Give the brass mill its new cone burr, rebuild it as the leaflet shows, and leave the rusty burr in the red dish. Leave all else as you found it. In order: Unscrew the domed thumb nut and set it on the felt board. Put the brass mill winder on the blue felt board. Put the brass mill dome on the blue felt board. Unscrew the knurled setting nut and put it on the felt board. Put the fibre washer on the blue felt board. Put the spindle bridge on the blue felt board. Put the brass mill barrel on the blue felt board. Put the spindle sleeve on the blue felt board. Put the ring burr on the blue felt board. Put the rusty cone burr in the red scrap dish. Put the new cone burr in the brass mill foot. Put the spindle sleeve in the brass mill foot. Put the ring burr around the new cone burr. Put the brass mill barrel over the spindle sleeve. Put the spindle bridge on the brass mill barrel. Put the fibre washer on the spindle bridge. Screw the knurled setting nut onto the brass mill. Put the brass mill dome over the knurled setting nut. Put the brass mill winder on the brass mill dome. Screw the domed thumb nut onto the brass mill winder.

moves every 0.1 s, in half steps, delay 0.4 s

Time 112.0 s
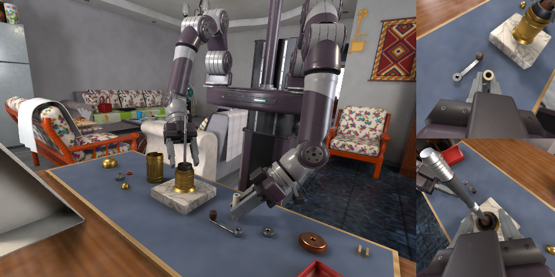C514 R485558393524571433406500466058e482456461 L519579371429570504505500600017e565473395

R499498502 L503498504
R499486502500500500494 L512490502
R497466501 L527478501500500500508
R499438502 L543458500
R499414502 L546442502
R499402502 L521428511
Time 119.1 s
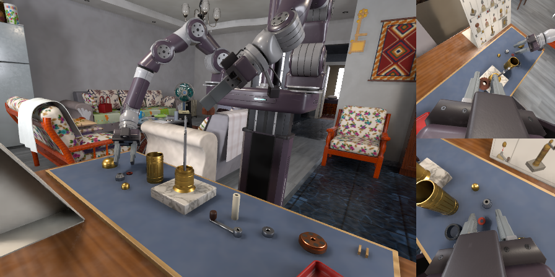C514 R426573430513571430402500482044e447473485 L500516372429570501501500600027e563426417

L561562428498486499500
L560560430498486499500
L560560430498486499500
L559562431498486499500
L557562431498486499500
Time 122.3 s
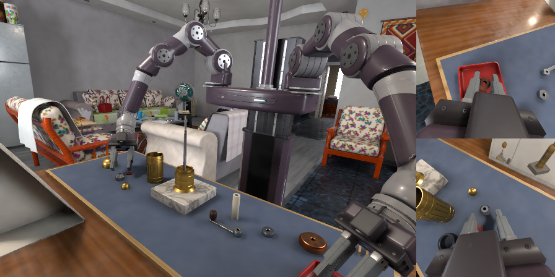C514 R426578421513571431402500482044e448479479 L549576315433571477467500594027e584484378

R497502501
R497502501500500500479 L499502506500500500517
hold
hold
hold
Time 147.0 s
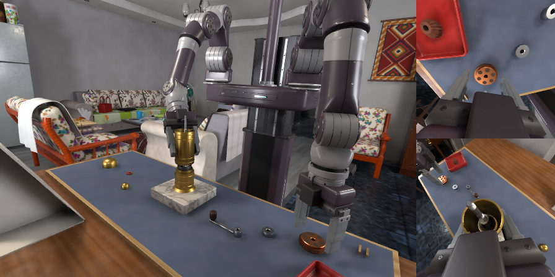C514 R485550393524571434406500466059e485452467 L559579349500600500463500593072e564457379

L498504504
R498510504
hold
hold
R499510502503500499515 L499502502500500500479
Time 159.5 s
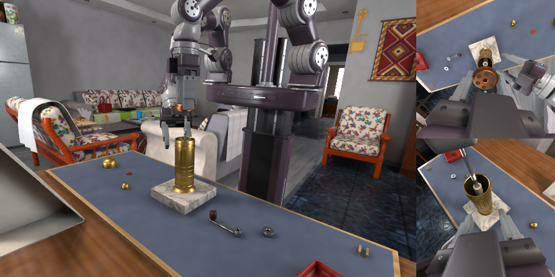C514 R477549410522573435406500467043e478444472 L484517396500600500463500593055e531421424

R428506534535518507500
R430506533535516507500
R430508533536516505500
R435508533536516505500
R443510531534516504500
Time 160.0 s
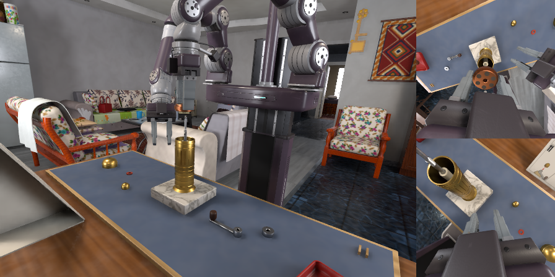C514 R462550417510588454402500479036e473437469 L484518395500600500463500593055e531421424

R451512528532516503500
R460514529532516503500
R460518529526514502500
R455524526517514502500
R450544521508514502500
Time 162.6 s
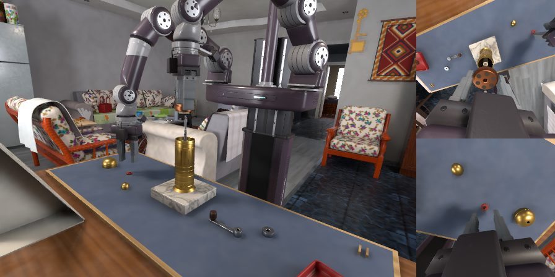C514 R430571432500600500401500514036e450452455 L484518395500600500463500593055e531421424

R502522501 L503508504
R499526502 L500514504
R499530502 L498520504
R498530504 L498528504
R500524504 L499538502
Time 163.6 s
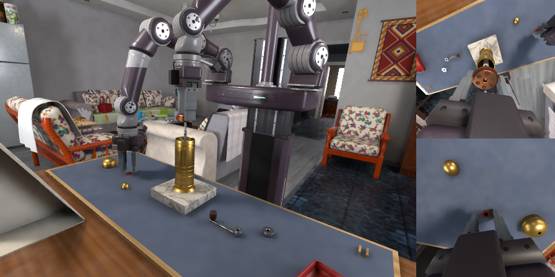C514 R431581432500600500401500514036e449461453 L485527396500600500463500593055e529425422

R499506502 L503528504
R499504502 L503516504
R501504503 L503508504
hold
hold
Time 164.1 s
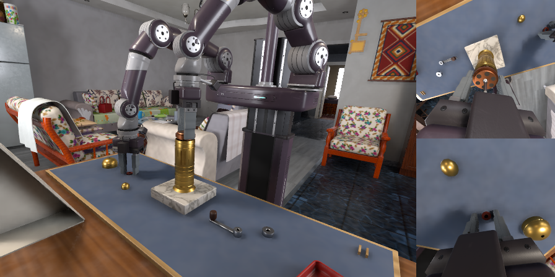C514 R431583431500600500401500514036e449463453 L485538396500600500463500593055e525430421

R499502502500500500481 L503506504501500498517
hold
hold
R498502504500500500496
R498500504500500500495 L498498504
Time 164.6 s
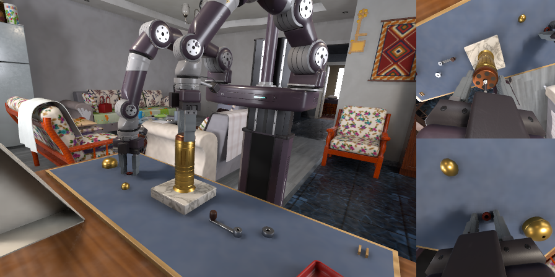C514 R431583431500600500401500514019e449463453 L485539396500600500463500593071e525431420

R498484504 L496482503
R499462502 L496462503
R505432498 L500432504
R515410492 L502410505500500500470
R535404480 L504412502500498500500
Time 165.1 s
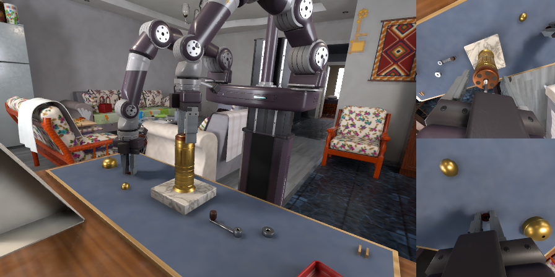C514 R431583431500600500401500514020e449463452 L485539396500600500462500593072e525432420

R554408470 L510432494500494500500
R563414461 L531462476500484500500
R566418456 L553486460501474498500
R569422455 L569512450499468497500
R571422456 L574528449498468499500
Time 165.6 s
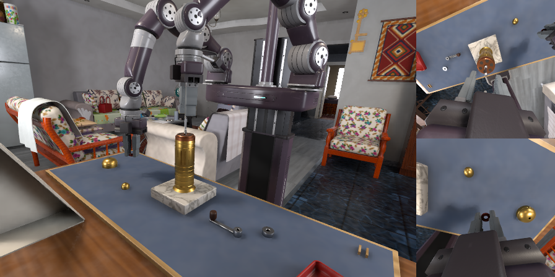C514 R436563428499600500401499514020e454446453 L486520396500600500462500592042e531422424

R570420458 L563532458498472499500
R568418457 L543526470498478499500
R567416458 L532526478498474499500
R567420458 L530530477500468500500
R573424455 L533536477500464500500
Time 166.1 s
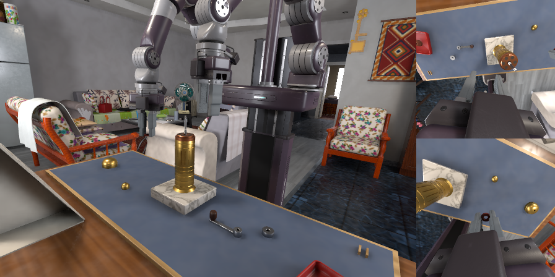C514 R453541416499600500401499514020e471429452 L501520384500600500441499581042e539417419

R576430450 L536542474498464499500
R575450452 L539548473498464499500
R569476455 L540552471498462499500
R548508469 L542558472500462500500
R527530483 L544564471500462500500
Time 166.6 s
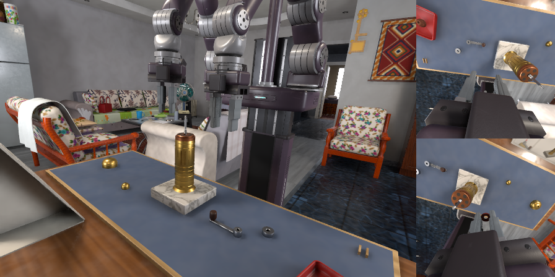C514 R473519403499600500401499514020e488416455 L511529376500600500419500559042e542421412

R509528496 L545566470498462499500
L548568469498462499500
R500502504 L547568466498462499500
L546568468498464499500
L540562471497466501500
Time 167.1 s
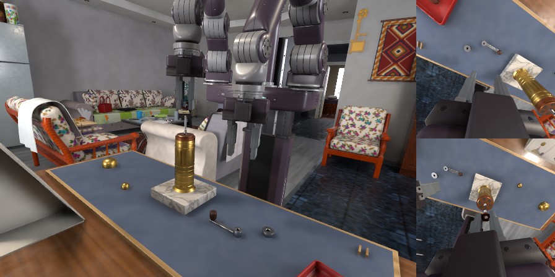C514 R484519396500600501401499514020e493419451 L522543369500600501405500532042e544428404

L532550478497468501500
L526544484498476499500
L519542490498486499500
L513546493498492499500
L505544496
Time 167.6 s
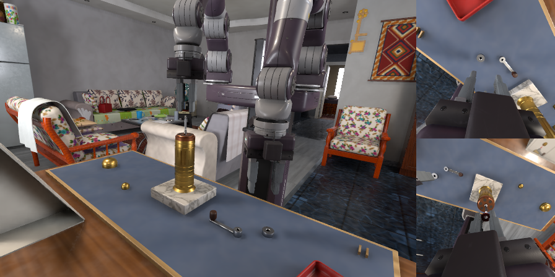C514 R485519395500600500401500514020e493419451 L533560360500600501400500499042e547440393

L501530498
hold
hold
hold
hold
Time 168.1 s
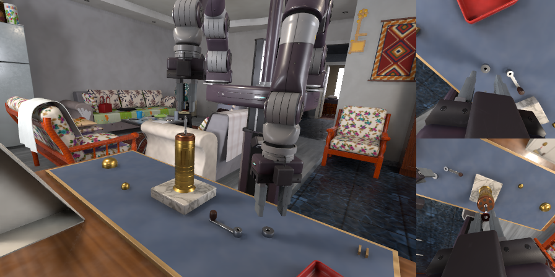C514 R485519395500600500401500514020e493419451 L537571357500600500401500489042e549450387

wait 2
R498504504 L498508504
R498508504 L500516504
R498510504 L500520504
R498510504 L501520503
R498520504 L501524503
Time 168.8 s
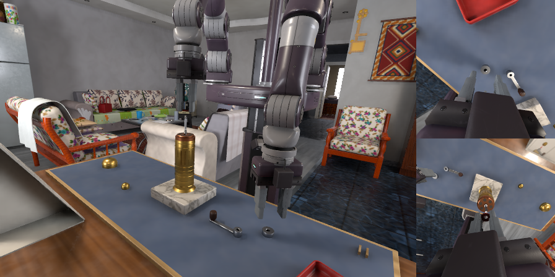C514 R484520395500600500401500514020e493419451 L537571357500600500401500489042e548451387

R498532504 L499526502
R498544504 L498530504
R500548504 L499530502
R500546504 L499524502
R501540503 L499514502
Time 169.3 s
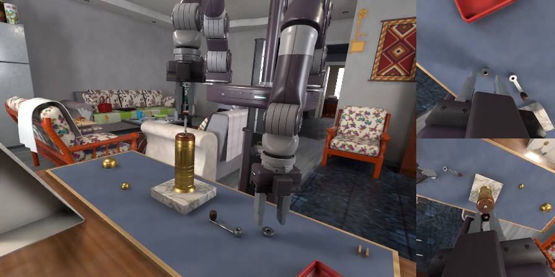C514 R484523395500600501401500514020e493422449 L537577357500600500401500489042e548457385

R500528504 L498508504
R499518506 L500508504
hold
hold
hold
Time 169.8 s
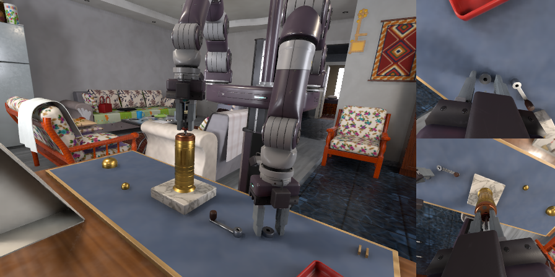C514 R484533395500600501401500514020e492426445 L537582357500600500401500489042e548461385

R498500504498500499516 L500500504500500500479
hold
hold
R501502503
R501490503 L499490502
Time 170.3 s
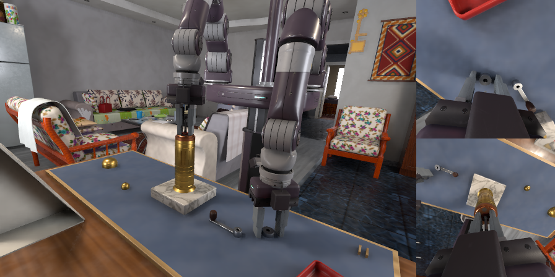C514 R484535396500600500401500514020e492427444 L537583357500600500401500489042e548462384

R498470504 L498474504500500500492
R495442504 L495448504
R498414504 L491420509
R495406504500500500536 L489418512500498500500
R490420511 L488444514500490500500
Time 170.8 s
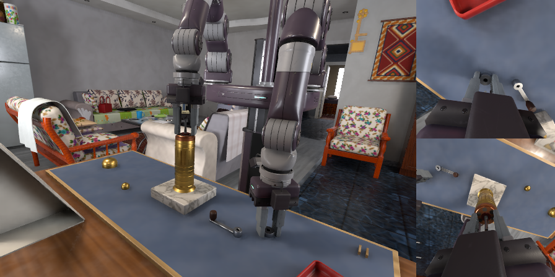C514 R484534396500600500401500514036e492426446 L537582357500600500401500489027e548460385

R468446522 L481462515501480498500
R438466540 L473462517501470498500
R414482556 L465454524500464500500
R406490568 L461448531500462500500
R404496571 L459448535502462501500
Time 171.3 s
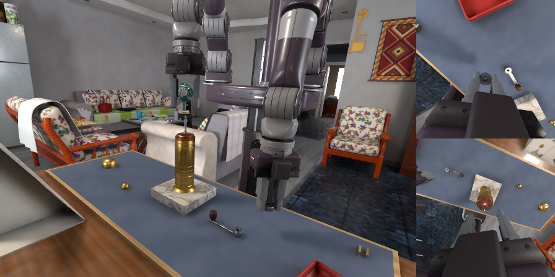C514 R483515396500600499401500514066e493417453 L536567359499600500401499487027e548447389

R404502571 L460450533502462501500
R404512567 L458450532500462500500
R406526563 L458448532500462500500
R410540559 L458448532502462501500
R413552558 L459450530502462501500
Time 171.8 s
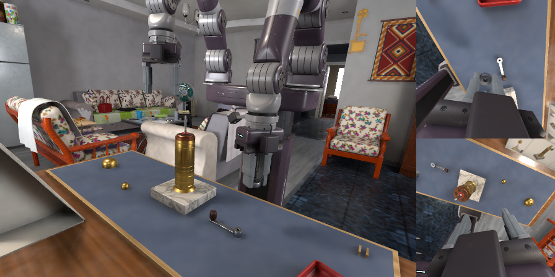C514 R463509409500600499401501514072e484412463 L527555365500600500410500457027e544437397

R417562555 L462454530501462498500
R423570552 L462456530501462498500
R429578549 L464460529502462501500
R433586546 L467464528502462501500
R438592544 L467464523500462500500
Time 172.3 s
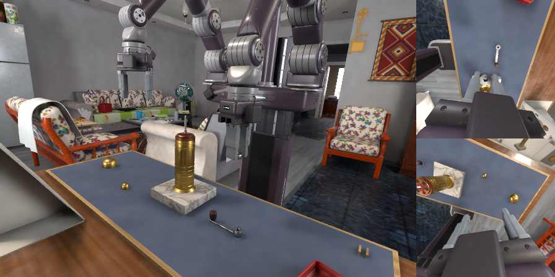C514 R437518426501600499401501514072e468417467 L516540373500600500432500426027e541426408

R445594541 L467466523500462500500
R447596540 L469472524500464500500
R445598544 L473476522500466500500
R445600544 L470474523500470500500
R445602539 L464472526500476500500
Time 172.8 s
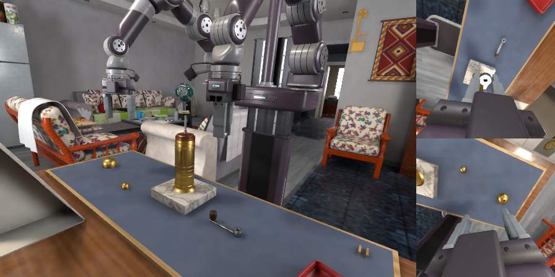C514 R420538438501600500401501514072e452432468 L507529379500600500461500408027e540421414

R460592529 L449468536500476500500
R478574516 L434462549502472501500
R493548505 L432466552502468501500
L445484544500470500500
L464502531500476500500
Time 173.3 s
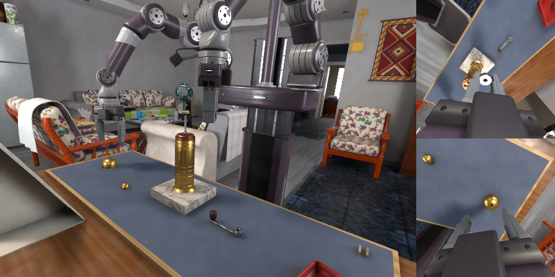C514 R408560446501600500401501514072e441449470 L500523384500600500486500401027e538419418

L479516518
L488518510502496501500
L495510504500498500500
L498502504
hold
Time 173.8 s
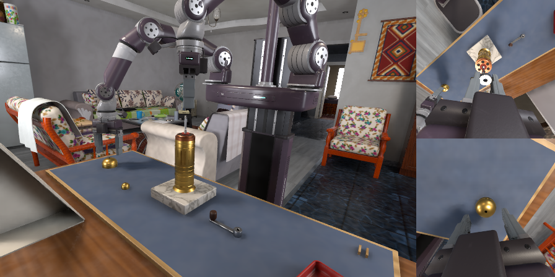C514 R405571448500600500401500514072e438458470 L485517395500600500513500401027e532421424

hold
hold
hold
hold
L499504502
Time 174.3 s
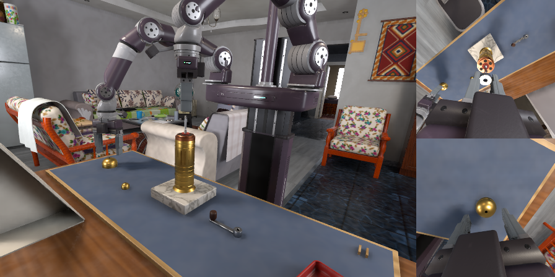C514 R405571448500600500401500514072e438458470 L484519396500600500514500401027e531421424

L499506502
L499506502
L499508502
L499518502
L499528502
L499540502
L500546500
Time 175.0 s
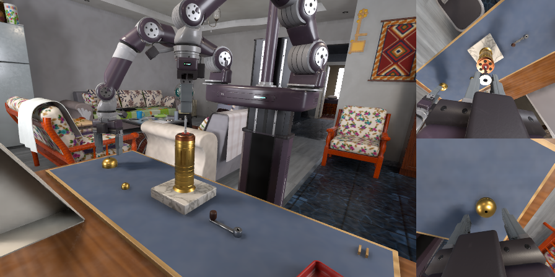C514 R405571448500600500401500514072e438458470 L484520395500600500514500401027e531422424

L500544500
L500538500
L499528502
L499518502
L499518502
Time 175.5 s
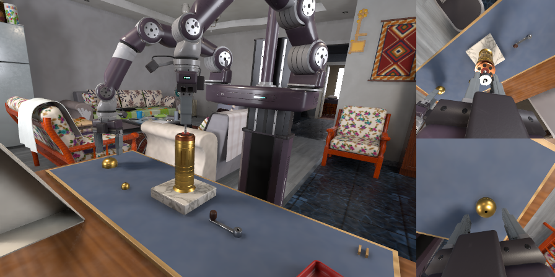C514 R405571448500600500401500514072e438458470 L484529395500600500513500401027e528426422

R497504501
hold
hold
L498508499500544500500
L498506499500590500500
L498506499500612500500
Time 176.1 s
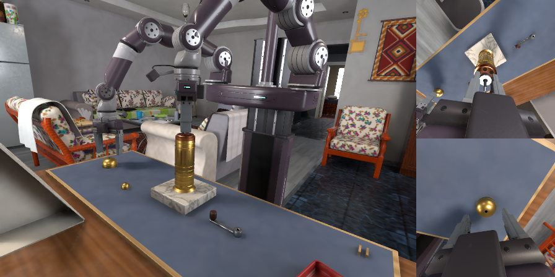C514 R405571448500600500401500514072e438458469 L484533396500600500513500401027e527429421

L498506499500614500500
L498508499500612500500
L498508499500612500500
L497508501500614500500
L497508501500614500500
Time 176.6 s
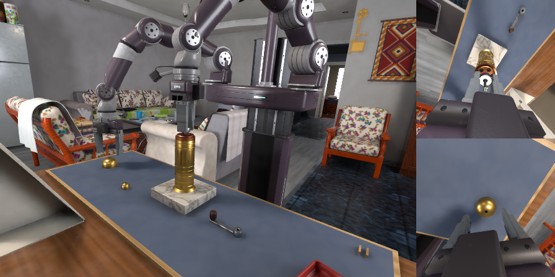C514 R405571448500600500401500514072e438458470 L484533396500600500446500416027e527429421

L497508501499614502500
L497508501499614502500
L499508502500614500500
L499506502500612500500
L499506502500614500500
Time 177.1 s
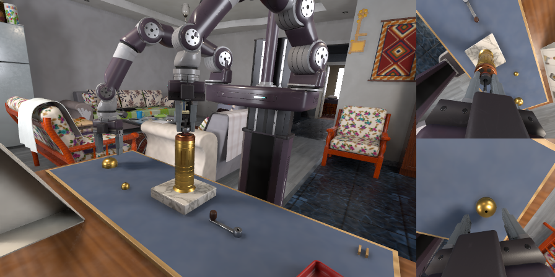C514 R405571448500600500401500514072e438458469 L484533396500600500400500491027e526429421

L499506502498614499500
L499506502498612499500
L499506502500612500500
L499506502500614500500
L499506502500616500500
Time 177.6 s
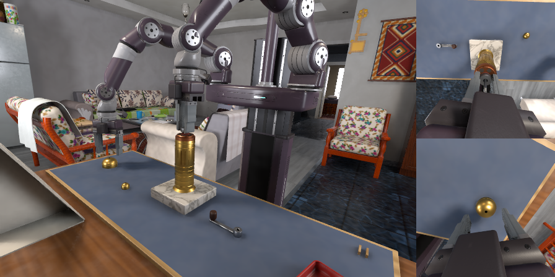C514 R405571448500600500401500514072e438458470 L484533396500600500440500580027e527429421

L499506502500614500500
L499506502500612500500
L500506500500614500500
L500506500499614502500
L498506499499614502500
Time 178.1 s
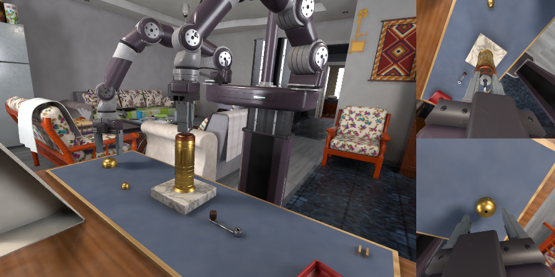C514 R405571448500600500401500514072e438458470 L484533396500600500536500593027e526429421

L498506499498614499500
L498506499497614501500
L498506499499614502500
L498506499500614500500
L498506499500606500500
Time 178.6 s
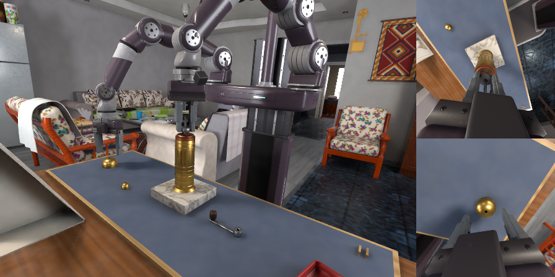C514 R405571448500600500401500514072e438458470 L484533396500600501598500520027e527429421

L497506501499568502500
L497506501499528502500
hold
hold
L497506501500496500515
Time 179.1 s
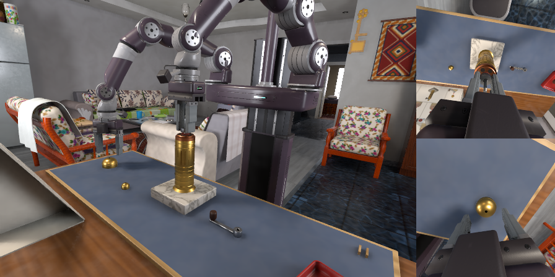C514 R405571448500600500401500514072e438458470 L484533396500600500572500431027e526429421

L498506499500486500514
L499504502500450500500
L500500504500412500500
L499498506498392499500
L498500504498388499500
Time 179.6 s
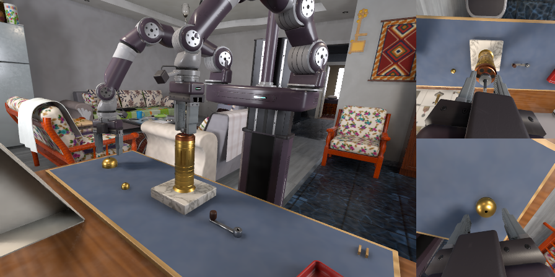C514 R405571448500600500401500514072e438458470 L484534395500600500570500428042e526429421

L498500504500386500500
L499502502500386500500
L499500502500386500500
L498502504500386500500
L498502504500386500500
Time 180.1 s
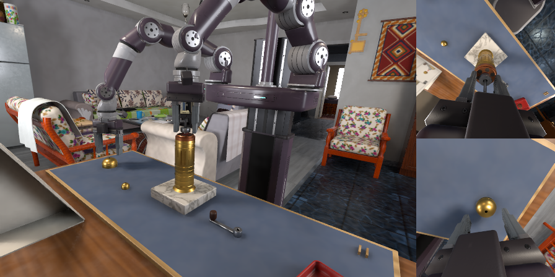C514 R405571448500600500401500514072e438458470 L484534396500600500599500513041e527429421

L499502502500388500500
L497500501501388498500
L499500502501386498500
L498500504500384500500
L498500504498386499500
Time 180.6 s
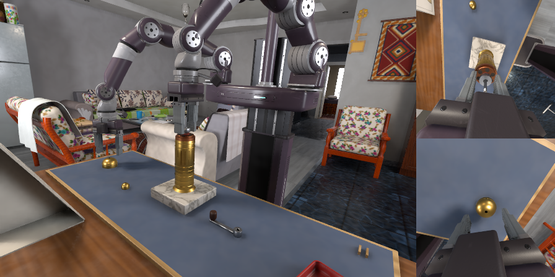C514 R405571448500600500401500514072e438458470 L484534395499600500541500591041e527429421

L498502504500388500500
L499502502500386500500
L499502502500386500500
L498502504500386500500
L500502504500388500500
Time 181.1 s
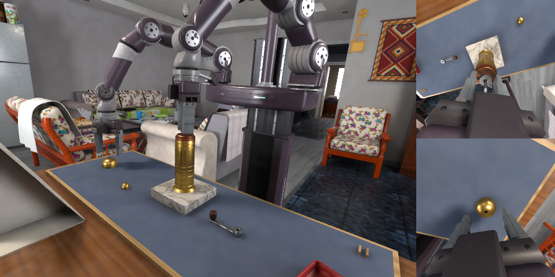C514 R405571448500600500401500514072e438458470 L484534395500600500443500582041e527429421

L500500504500386500500
L498500504500386500500
L499500502500386500500
L499500502500386500500
L499500502500386500500
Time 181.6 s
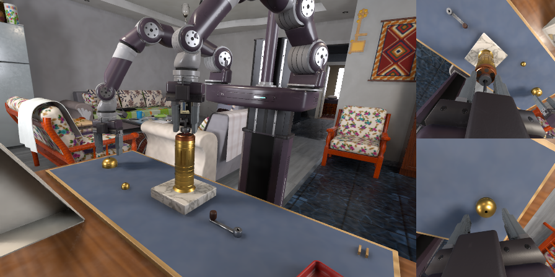C514 R405571448500600500401500514072e438458470 L484534395500600500400500504041e527429421

L498502504500386500500
L498502504500388500500
L498502504498386499500
L499500502498394499500
L501500503500432500500
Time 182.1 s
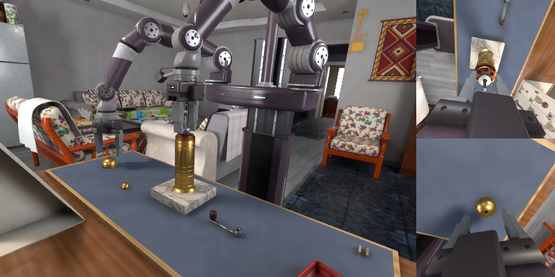C514 R405571448500600500401500514072e438458470 L484534395500600501453500412041e527429421

L501500503500474500500
hold
L498502504500500500481
hold
hold
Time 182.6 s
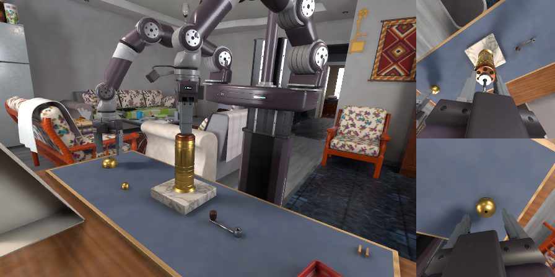C514 R405571448500600500401500514072e438458470 L484533395500600501522501403041e527429421

hold
L499502502498508499494
L499502502498546499500
L499502502500588500500
L499502502500610500500
L499502502500614500500
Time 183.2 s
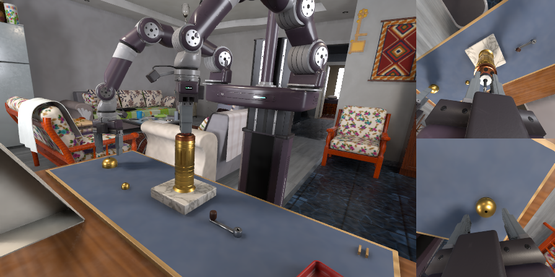C514 R405571448500600500401500514072e438458470 L484533396500600501523501403026e527429421

L498502504500614500500
L498502504500616500500
L498500504500616500500
L499500502500614500500
L499500502500614500500
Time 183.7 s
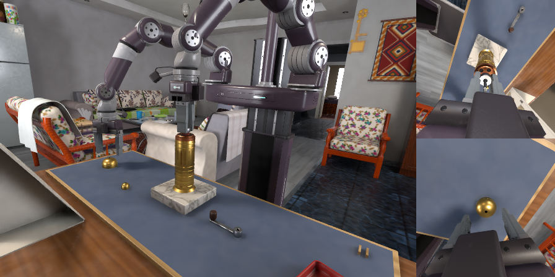C514 R405571448500600500401500514072e438458470 L484533396500600500453500412025e527429421

L497500501500614500500
L497500501500614500500
L497500501500614500500
L497500501500612500500
L497500501500614500500
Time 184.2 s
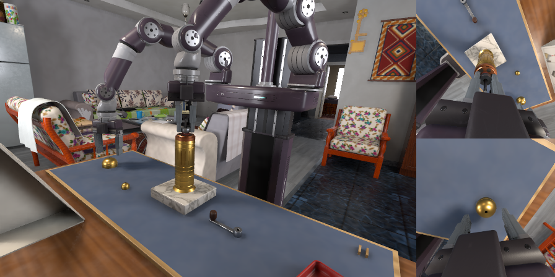C514 R405571448500600500401500514072e438458470 L484534396500600500400500496025e527429422

L497500501500614500500
L497500501500614500500
L499500502500614500500
L499502502500614500500
L499502502500616500500
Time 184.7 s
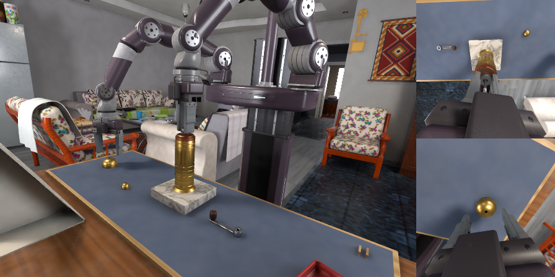C514 R405571448500600500401500514072e438458470 L484534396500600500444500583025e527429421

L499502502500616500500
L499502502500614500500
L499502502500614500500
L499502502500614500500
L499502502500614500500
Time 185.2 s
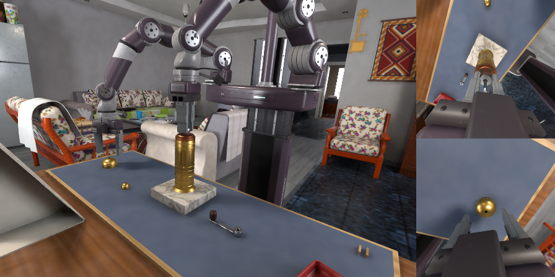C514 R405571448500600500401500514072e438458470 L484534396500600500552500586025e527429422

L499502502500616500500
L499502502500614500500
L499502502500614500500
L499502502500608500500
L499502502500568500500
